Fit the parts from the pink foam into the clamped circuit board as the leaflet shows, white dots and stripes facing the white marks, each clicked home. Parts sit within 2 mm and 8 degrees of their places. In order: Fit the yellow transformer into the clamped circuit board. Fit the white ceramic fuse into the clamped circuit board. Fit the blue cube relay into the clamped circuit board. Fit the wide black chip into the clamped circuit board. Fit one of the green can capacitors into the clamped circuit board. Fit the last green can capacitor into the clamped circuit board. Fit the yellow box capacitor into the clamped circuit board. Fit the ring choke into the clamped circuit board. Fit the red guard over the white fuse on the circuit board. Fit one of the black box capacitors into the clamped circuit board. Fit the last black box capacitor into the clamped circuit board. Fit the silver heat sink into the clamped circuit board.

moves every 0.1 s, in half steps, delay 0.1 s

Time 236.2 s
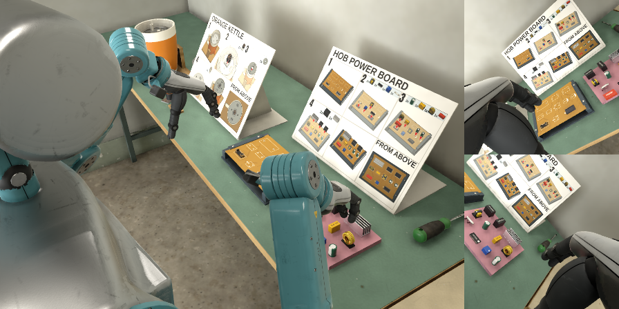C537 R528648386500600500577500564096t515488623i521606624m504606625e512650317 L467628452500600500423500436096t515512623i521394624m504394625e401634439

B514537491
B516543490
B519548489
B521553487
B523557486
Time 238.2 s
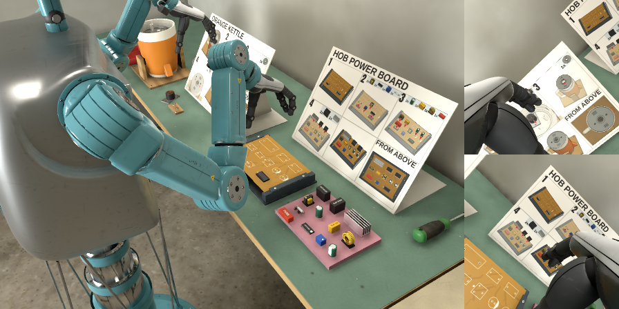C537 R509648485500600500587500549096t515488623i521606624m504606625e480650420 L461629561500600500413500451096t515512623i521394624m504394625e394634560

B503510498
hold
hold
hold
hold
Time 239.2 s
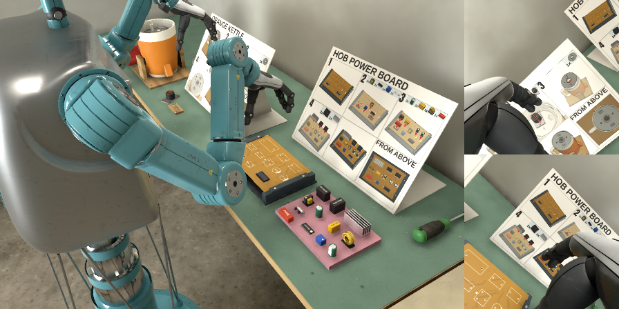C537 R509648488500600500587500549096t515488623i520606624m504598625e479650424 L461628564500600500412500452096t515512623i521394624m504394625e394634565

Rm502454454
Ri498500500m502477460
Rm501494479
hold
hold
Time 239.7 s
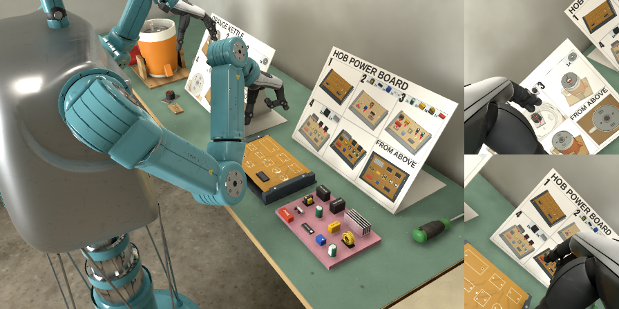C537 R509648488500600500587500549071t515488623i516605624m506543575e479650424 L461628564500600500413500452096t515512623i521394624m504394625e394634565

R504508494500492500500t500504501i500496501e513500479 L498502498500506500500
R509518485500480500500t500510501i500490501e527500452 L498504496500514500500e479492509
R520536473500460500500t500512501i500489501e539498413 L496506494500528500500e457480521
R530554462500444500500t500513500i500487500e533502388 L492508493500540500500e440470526
R537568450500428502500t500512500i500487500 L487512491500552500500e431466524
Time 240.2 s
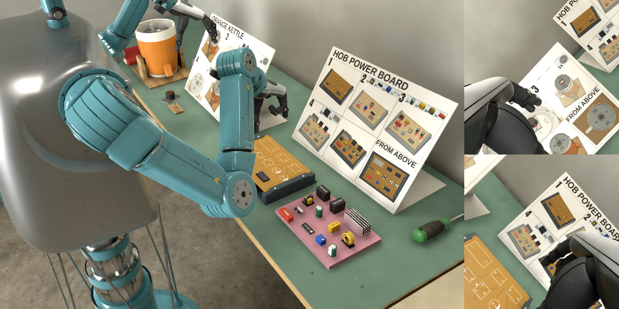C537 R512654484501600499576500565055t515499624i516594625m506543575e484650414 L461629563500600500406500465096t515512623i521394624m504394625e390633567

R540576443500416502500t500512500i500487500 L487514489500560500500e443476516
R544578441502412502500t500514500i500487500 L487516487498562500500
R546578441502412502500t500512500i500488500 L489516489498562500500
R548574439502412500500t500510500i500488500 L487516489500564500500
R546570441502414500500t500509500i500496500e523474485 L487516489500562500500
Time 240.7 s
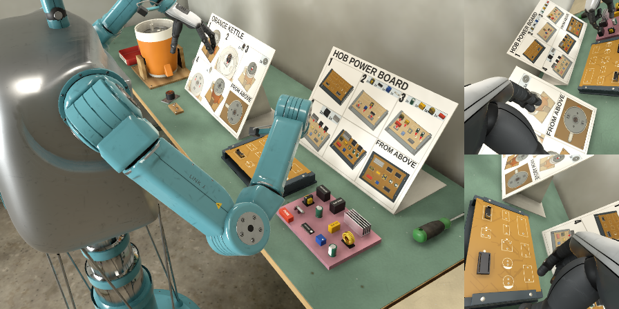C537 R523674469500600499510501600026t515518624i516574625m506543575e489647387 L457633560500600500402500519096t515512623i521394624m504394625e378628570

R539562447502424500500t500507500i500496500 L489514491500556500500
R529548458502436500500t500505499i500492499m500500499 L492512493498548500500
R520534471500456500500t499500500i499499500 L494506494500534500500
R511522483500474500500t500505499i500496499 L496504494500520500500
R504512494498488500500t501515496i501488496m500500497
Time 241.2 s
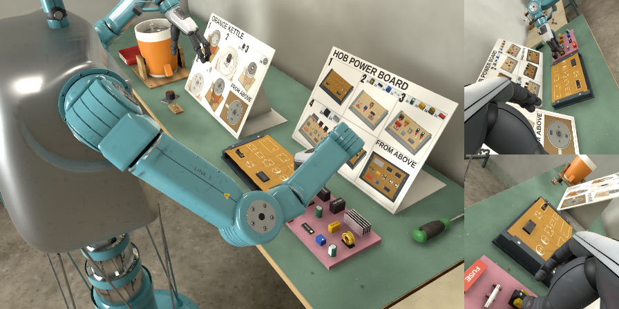C537 R531687458500600501455499589015t515525624i515567625m506543574e495641387 L455636557500600500418500558096t515512623i521394624m504394625e378628570

Rt500502500i500498500m500500501 L498502500500502500500
R500500500t500496501i499505501
hold
hold
hold
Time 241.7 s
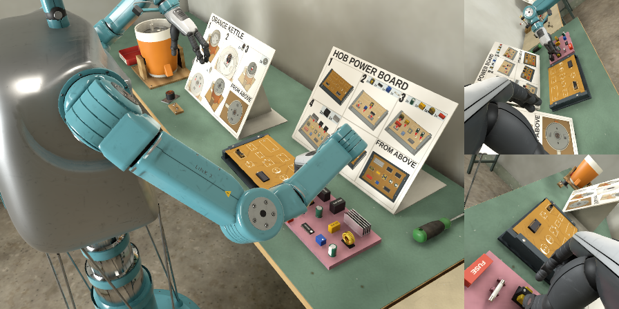C537 R531687457500600500452500588013t515527624i515567625m506543575e495641389 L454636557500600500420500559096t515512623i521394624m504394625e379628570

R504506498t500499500
R506512498
R506516498
R504520500500500498500
R502520500
R500518500
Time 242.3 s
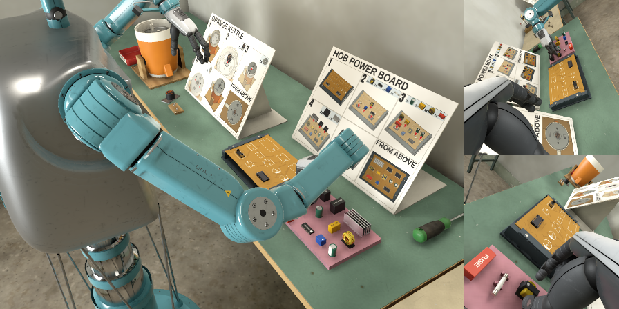C537 R532691457500600500452500588014t515526624i515567625m506543575e495641389 L454636557500600500419500559096t515512623i521394624m504394625e379628570

R500514500
R500510500
hold
hold
Rt500502500i500499500
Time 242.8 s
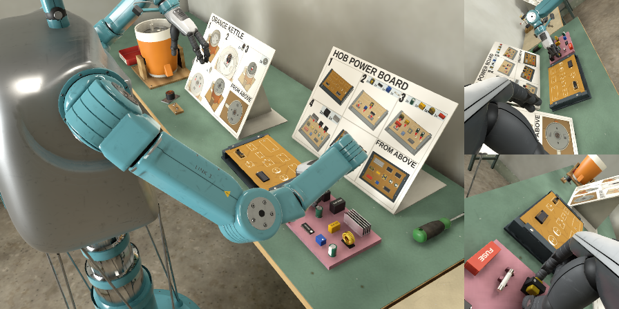C537 R532694457501600500452500588014t515526624i515567625m506543575e495642390 L454636557500600500419500559096t515512623i521394624m504394625e379628570

Rt500504500i500497500
hold
R500500500t500504500i500497500
Rt500503500i500497500
Rt500503500i500496500
Rt500501500i500501500
Rt500503499i501497499m500500499
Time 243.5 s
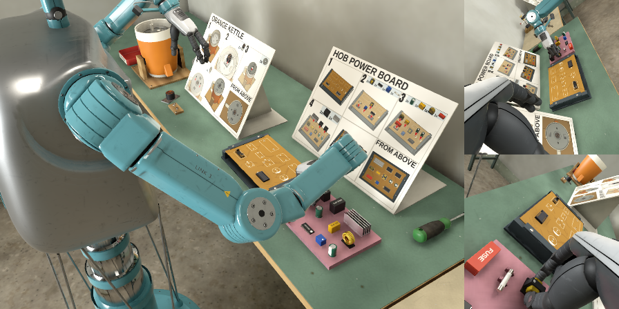C537 R532694457501600500452500588007t515531624i515564625m506543575e495642390 L454636557500600500419500559096t515512623i521394624m504394625e379628570

Rt500508498i501492498m500500497
Rt501511496i502488496
Rm500500497
Rt501511497i502488497m500500497
Rm500500497
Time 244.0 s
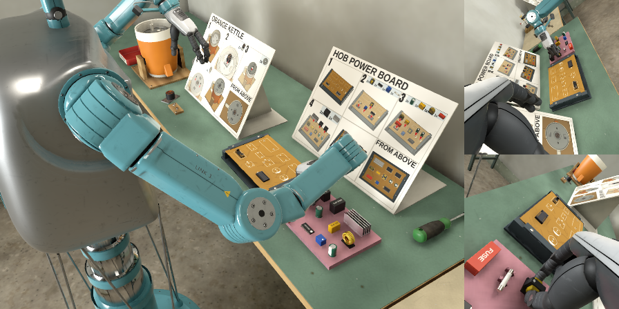C537 R532694457501600500452500588005t515533623i516563625m506543571e495642390 L454636557500600500419500559096t515512623i521394624m504394625e379628570

Rm500500497
Rm500500497
hold
R500494500m500500497
R500484500
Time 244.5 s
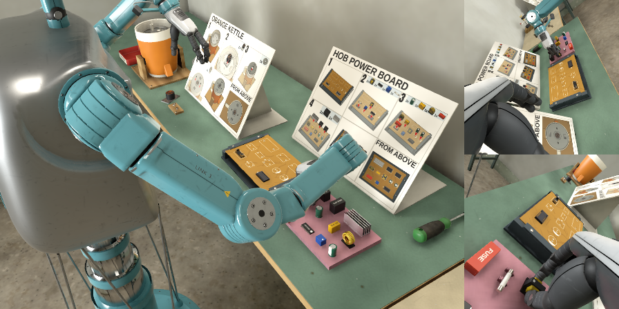C537 R532694457501600500452500588005t515533624i516563625m506544567e495642390 L454636557500600500419500559096t515512623i521394624m504394625e379628570

R500466500500502500500m500500497
R498446504500506500500
R491446513500516500500
R484466525502528500500m500501499
R474486538502544502500
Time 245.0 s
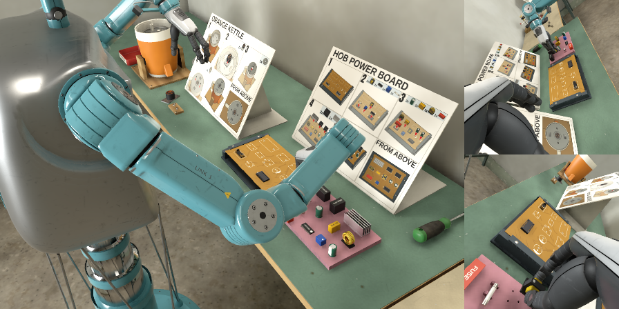C537 R531683459501600500460501592005t515533624i516563625m506544564e495640387 L454636557500600500419500559096t515512623i521394624m504394625e379628570

R469496550500560502500
R464500558500570500500
R460500563500574500500
R458500565502576500500
R458500567502576500500e445548554
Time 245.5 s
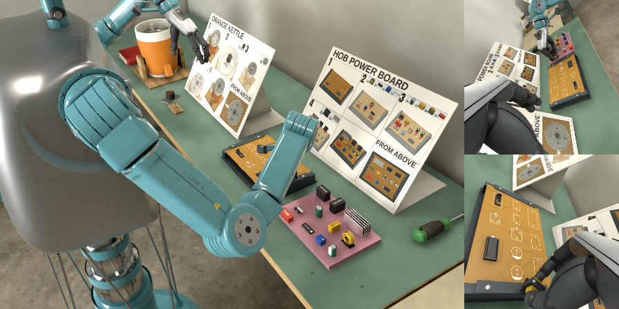C537 R522683473500600499517501599006t515533624i516562625m506545563e488648387 L454636557500600500419500559096t515512623i521394624m504394625e379628570

R458500565500576500500
R460502563500578500500
R462502559500574498500e459520577
R465500552500564498500e484502567
R475504542500550498500t502511496i501489496e501492552
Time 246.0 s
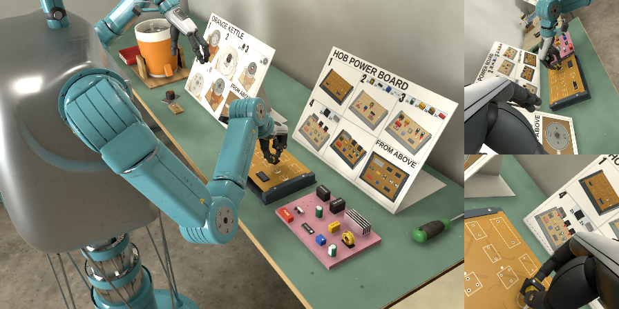C537 R512683489500600500575500566006t515533624i516562625m506545563e474658405 L454636557500600500419500559096t515512623i521394624m504394625e379628570

R482512529500534500500e504490536
R489516517500520500500e503494520
R495518508e501498508
R498516502
hold
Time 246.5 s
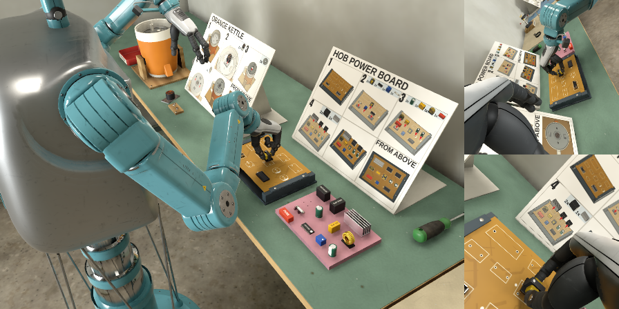C537 R508686495501600500588499548006t516533623i516562625m506545563e474656413 L454636557500600500419500559096t515512623i521394624m504394625e379628570

hold
hold
R500502500500498500500
R500504498500496498500
R500506498
R500504498502498500500
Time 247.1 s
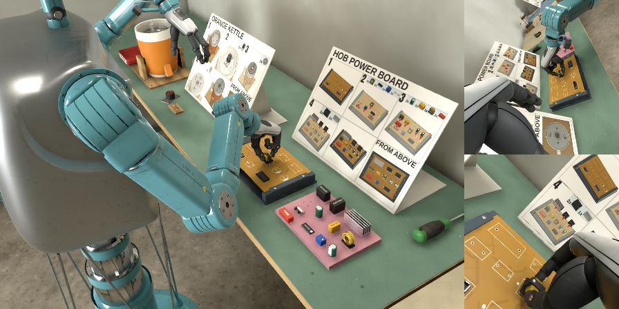C537 R508687495502600500587499550006t516533623i516562625m506545563e474656412 L454636557500600500419500559096t515512623i521394624m504394625e379628570

R500504500
R500504500
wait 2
R502502500
hold
R502502502
hold
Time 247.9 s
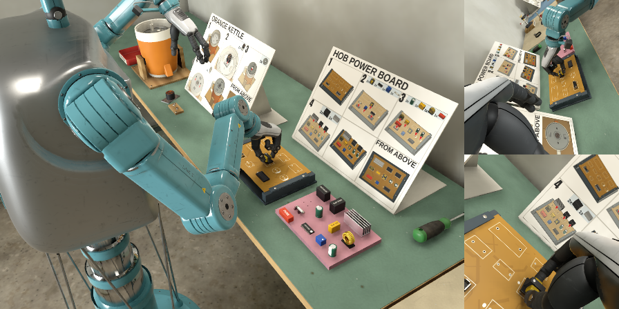C537 R508688495501600501586498550006t516532623i516562625m506545563e474657411 L454636557500600500419500559096t515512623i521394624m504394625e378628570

hold
hold
hold
R500500500
hold
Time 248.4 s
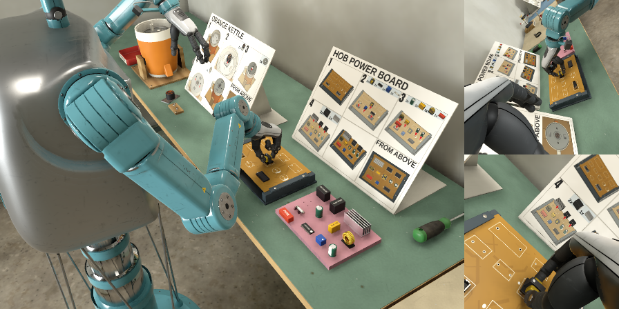C537 R509688495501600501586498550006t516532623i516562625m506545563e474657412 L454636557500600500419500559096t515512623i521394624m504394625e379628570

hold
R500502500
hold
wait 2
R500502500t501517495i503483494
R500506500t501521493i503480492
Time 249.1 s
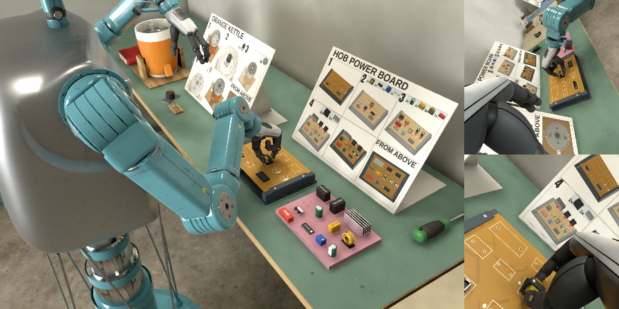C537 R509688495501600501586498550006t516532623i516562625m506545563e474657412 L454636557500600500419500559096t515512623i521394624m504394625e379628570

R500508500t502521493
R500508498i504479492
R500510498
R500510500
R500512500498498500500
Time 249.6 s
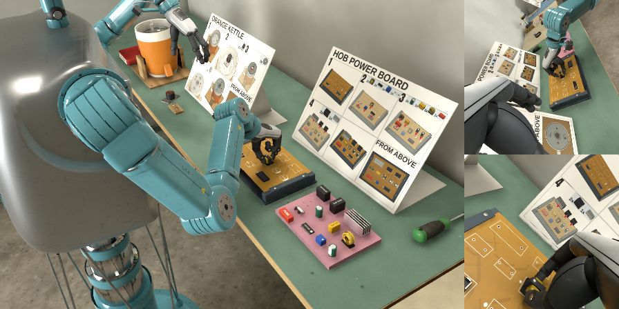C537 R509689495502600501586498550005t516533624i516562625m506545563e474657411 L454636557500600500419500559096t515512623i521394624m504394625e378628570

R500514500
hold
R500512500
R500508500
R500502500
R500500500
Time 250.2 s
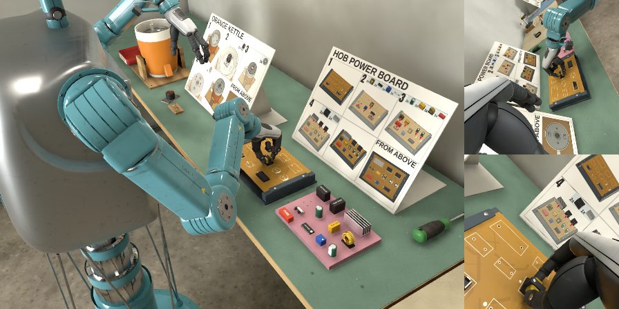C537 R509689495502600500586498551005t516533624i517562625m506545563e474657411 L454636557500600500419500559096t515512623i521394624m504394625e378628570

R500498500
hold
R500498502
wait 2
Rt501511497i501489497
Rt500501500i500500501 L500500500
Rt500499500i500501500
Rt500499500i500501500
R500500500t500499499i500502499
Rt500499500
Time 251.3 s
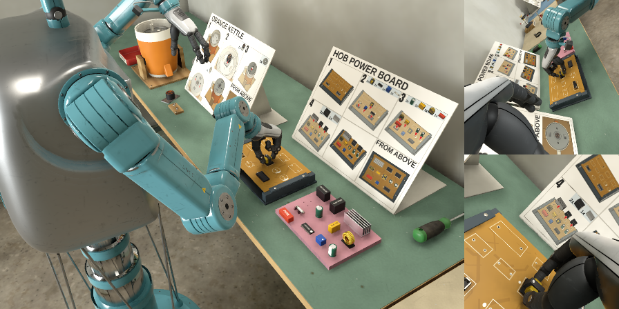C537 R509689495502600500586498551009t516530624i516564625m506545563e474657412 L454636557500600500419500559096t515512623i521394624m504394625e379628570

hold
Ri501500500
Rt500498500i500500501m500499503
Ri499501500m500499507
Rt499498500m500498507
Rt499498500i499501500m500500506
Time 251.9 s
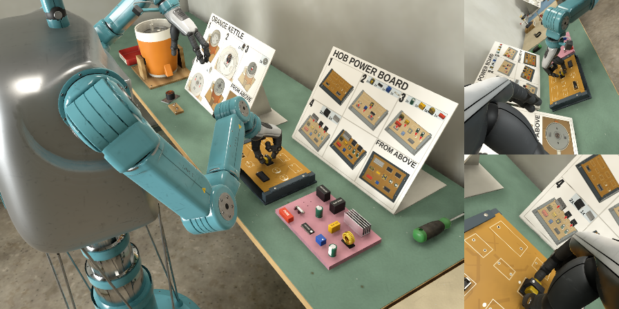C537 R509689495502600500586499551011t516528624i516566625m507543568e474657412 L454636557500600500419500559096t515512623i521394624m504394625e379628570

Rm500500505
R500498500t499503500i499499500m500501504
R500488500t500505500i500496500
R502474496i500496500
R507470482t500504500i500496500
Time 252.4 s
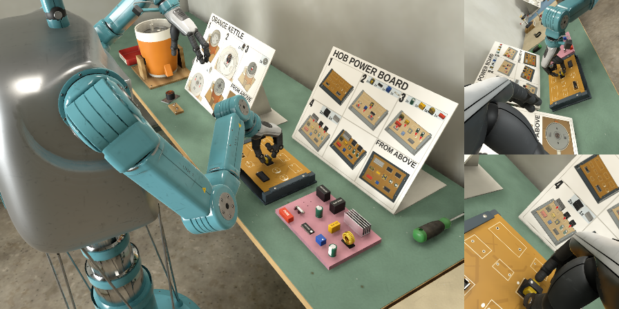C537 R509687495502600500586499551009t515530624i515565625m507543574e474657412 L454636557500600500419500559096t515512623i521394624m504394625e379628570

R516472461t500504500i500495500
R526484432
R536496408500500502500t500504500i501495500e519496415
R543502393t500504500i501496500
R547502387t500502499i501497499
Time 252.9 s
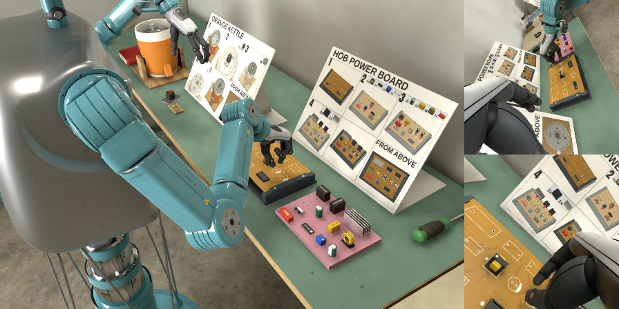C537 R515682478501600501586499551000t515536624i516558625m507544574e477656400 L454636557500600500419500559096t515512623i521394624m504394625e379628570

R545502385t501509497i502490497m500500498
R543504387498498502500t500501500i500498500m499500500
R540514397t500507498i500493498m500500498
R533524414t501514495i502487494m500500497
R522528442t499498501i499503501m500500501
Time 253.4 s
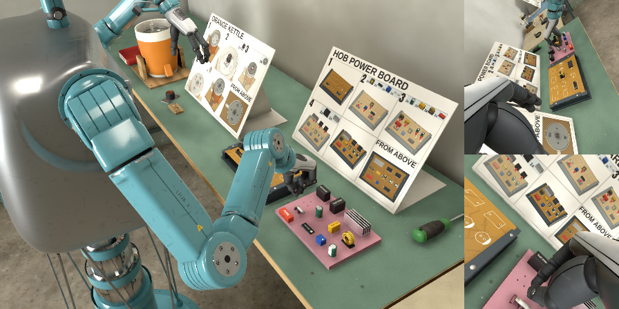C537 R526684450500600500585500552000t516541623i517552624m506544573e478650372 L454636557500600500419500559096t515512623i521394624m504394625e379628570

R512524469t500501500i500499500m500500502
R505514488t501507497i501492497m500500499
Rt500498501i500502501m500500501
hold
hold
hold
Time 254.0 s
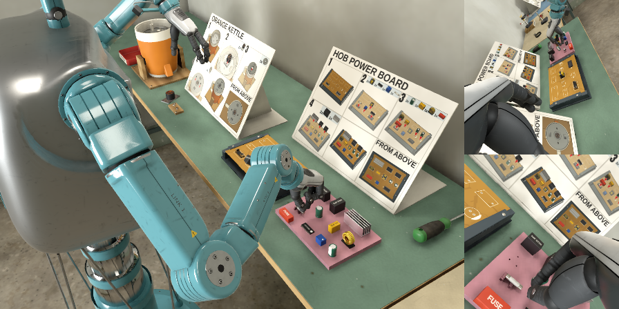C537 R528688443500600500586500552000t515538624i516555626m506543574e476648365 L454636557500600500419500559096t515512623i521394624m504394625e379628570

R500504500505500492500
R500510498509500485500
R500516496509502485500
R500520498507502490500
R500522500504500494500
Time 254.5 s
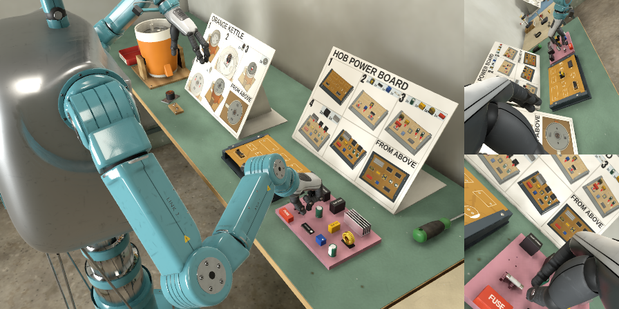C537 R528691443509599505586490551000t515538625i516555626m506543574e472649363 L454636557500600500419500559096t515512623i521394624m504394625e379628570

R500518500
R500514500
R500510500
R498506502
R496502504
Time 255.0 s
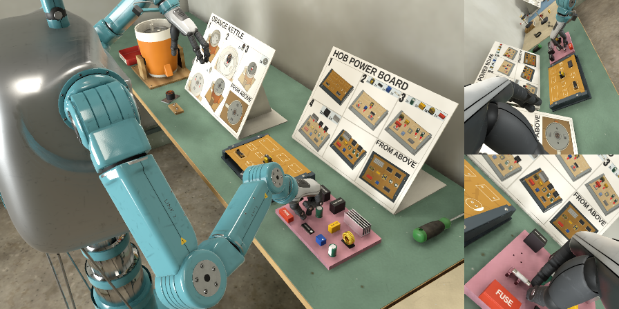C537 R528695443510599506585488551000t515538625i516555626m506543574e469650363 L454636557500600500419500559096t515512623i521394624m504394625e379628570

R496500504
R496500506
R497500508
R495500508
hold
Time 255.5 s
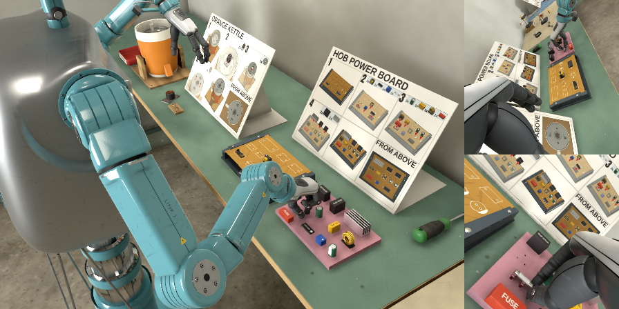C537 R527695445510599506585488551000t515538625i516555626m506543574e469651364 L454636557500600500419500559096t515512623i521394624m504394625e379628570

R498500502e506498500
R498500502e506496500
hold
R500498500
R502494498 L500500500
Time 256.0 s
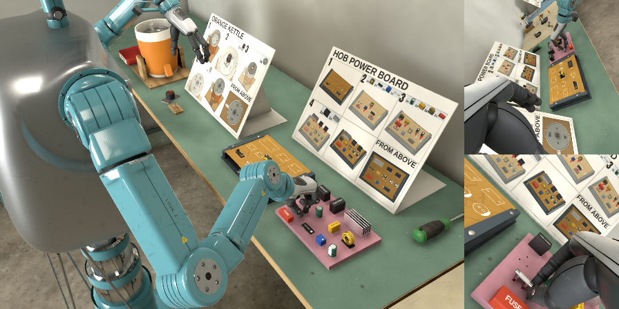C537 R527695446510599506585488551000t515538625i516555626m506543574e469651364 L454636557500600500419500559096t515512623i521394624m504394625e379628570

R504486498498500504500
R502478500494500506500t500498500i499502500
R497476510495500508500t500496500i499504500
R491478517493500510500
R489484521493500510500
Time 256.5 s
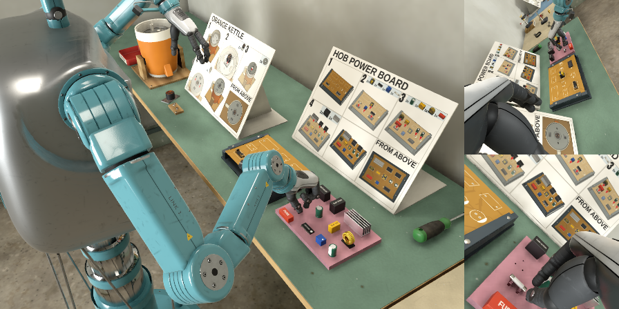C537 R527690447506600503586494551000t515536625i516558626m506544574e472650365 L454636557500600500419500559096t515512623i521394624m504394625e379628570

R489490521495500508500
R493496514498500506500
R495498508
hold
hold
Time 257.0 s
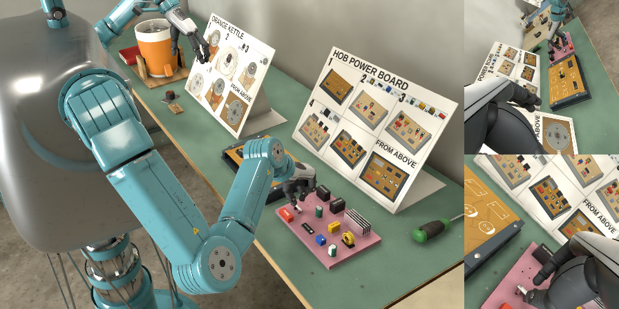C537 R524688450500600500586500551002t515534625i516559626m506544574e475651371 L454636557500600500419500559096t515512623i521394624m504394625e379628570

hold
R502502500498504500500
R502502500498510500500
R500502500500512500500
R500502500500512500500
R500506500
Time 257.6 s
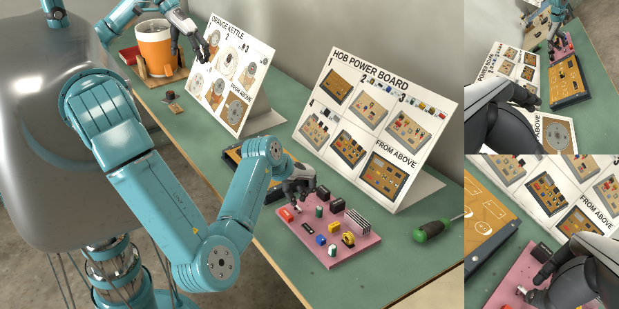C537 R524689450500600500589500546002t515534625i516559626m506544574e475652372 L454636557500600500419500559096t515512623i521394624m504394625e379628570

R500510500
R500516500
R500518500
R498518500
R498516502
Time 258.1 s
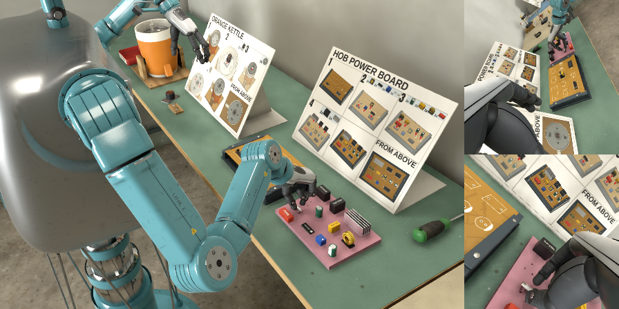C537 R524692450500600499590500544002t515534625i516559626m506544574e473653373 L454636557500600500419500559096t515512623i521394624m504394625e379628570

R500514500
R500510500
hold
hold
Rt500504500i500496500
Rt500506500i501494500
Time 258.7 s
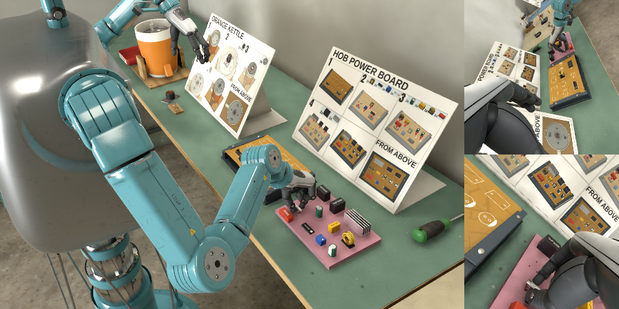C537 R524695450500600499590500544002t515534625i516559626m506544574e473653373 L454636557500600500419500559096t515512623i521394624m504394625e379628570

Rt500506500i501493500
Rt500506500
Rt501504499i501494498
Rt501507497i501490496m500500498
Rt501509496i502488496m500500497
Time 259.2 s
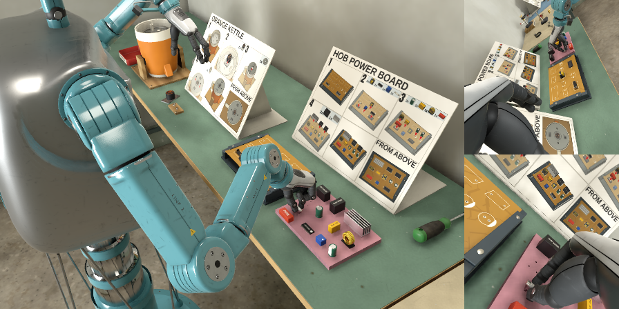C537 R524694450500600499590500544000t515538625i516556627m506544574e473653373 L454636557500600500419500559096t515512623i521394624m504394625e379628570

Rt501506497i501492497m500500497
Rt501505498i501494498m500500497
Rm500500497
Rm500500497
R500500500m500500497
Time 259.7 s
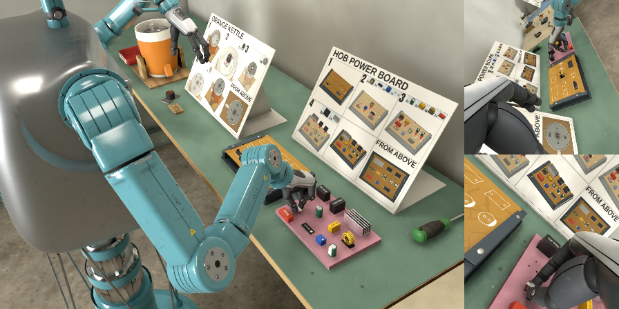C537 R524695450500600499590500544000t515538624i516555626m506544570e473653373 L454636557500600500419500559096t515512623i521394624m504394625e379628570

hold
hold
R500490500
R498478502
R493454510
R483438521
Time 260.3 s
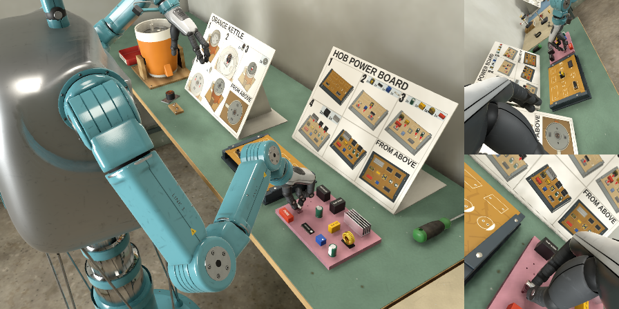C537 R524691451500600499590500544000t515538624i516555626m506544567e473653373 L454636557500600500419500559096t515512623i521394624m504394625e379628570

R471448544
R458472563t501506499i501493498
R447488582500498500500t501505499i501494498m500500499
R440496594500496500500e495518586
R436500602t501506498e492516593
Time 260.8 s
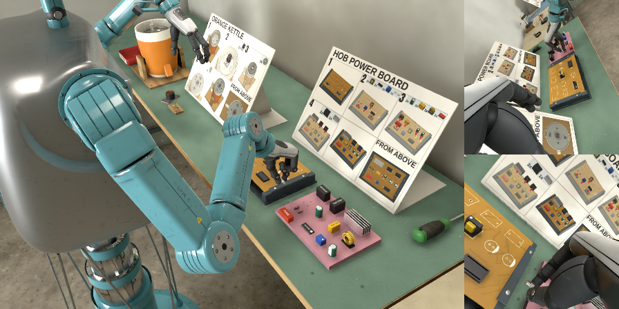C537 R514682466500600500589500545000t515538625i516554626m506544567e474656386 L454636557500600500419500559096t515512623i521394624m504394625e379628570

R436500604500498500500t501507498i501494498
R436500602500498500500t501508497i501492497
R436500598502496500500t501509497m500501498
R438500594t501510497i502490497
R441504586t501511496i502489496m500501498
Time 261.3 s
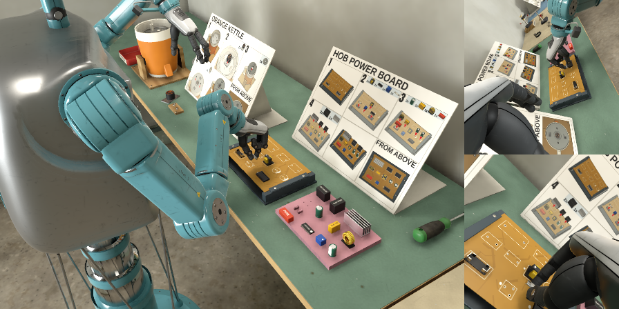C537 R497682493500600500588500547000t515538624i516554626m506544565e470659411 L454636557500600500419500559096t515512623i521394624m504394625e379628570

R454514569500498500500m500500498e480492557
R467526548e496490534
R482528525e509492513
R493522510e510494501
Rt501509497i501491497e508498497
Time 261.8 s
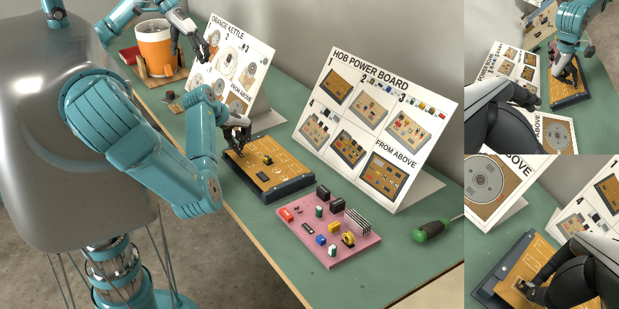C537 R488687507500600499588500548000t515538624i516554626m506545563e467657424 L454636557500600500419500559096t515512623i521394624m504394625e379628570

R500504500t501506498i501494498
Rt501505499i501495499m500500502
hold
Rm500499503
hold
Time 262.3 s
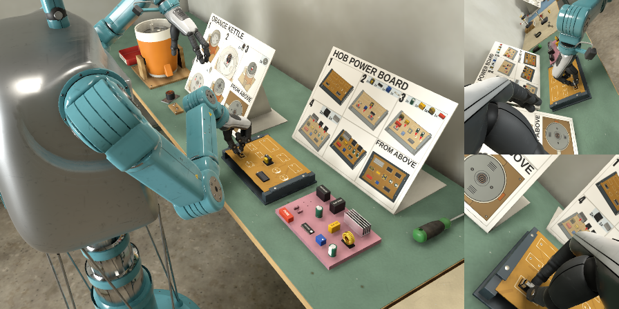C537 R488688507500600500588500548000t515538624i517555626m506544565e468657423 L454636557500600500419500559096t515512623i521394624m504394625e379628570

hold
R500502502498508498500e507492512
R502502504494514496500e513484521
R502502504494512496500e515484521
R502502502496508498500
hold
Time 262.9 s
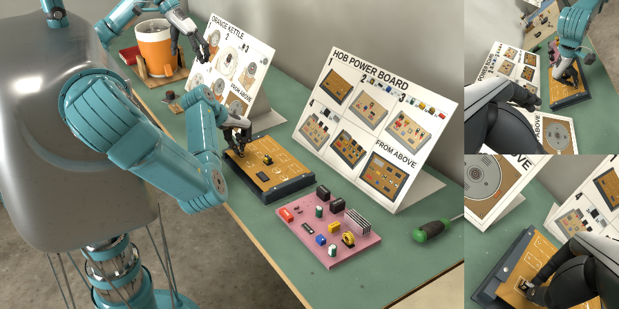C537 R489688507502600497591500541000t515538625i517555626m506544566e470654426 L454636557500600500419500559096t515512623i521394624m504394625e379628570

hold
R500500500
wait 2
R500502500e510494501
R500504500e516492501
R502504500500502500500e514492501
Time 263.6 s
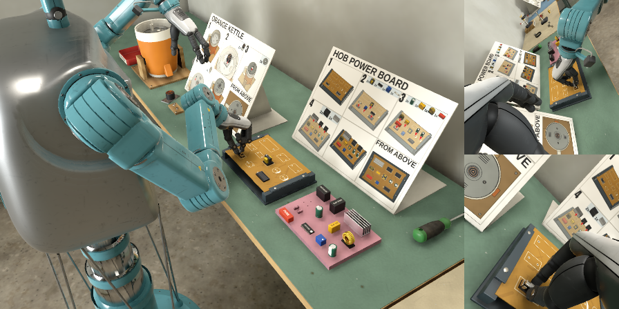C537 R489689507502600496592500540000t515538625i517555626m506544566e471654427 L454636557500600500419500559096t515512623i521394624m504394625e379628570

R500504500e510494501
R500504500e508496501
R500504500
hold
Rt502507498
